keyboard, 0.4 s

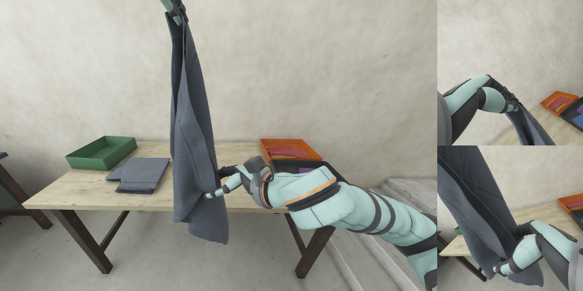R -14 244 257, -87 48 8, 16 12 98, 56, tips 13 5 105, 18 73 105, 3 74 105. L -67 -74 326, 47 80 38, -13 49 -86, 0, tips 12 -33 106, 18 -43 106, 3 -43 106. Base. Head 0 18. Camera 1351, 0 48 88, 100 0 0

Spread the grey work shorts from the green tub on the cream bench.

R> d2 r6
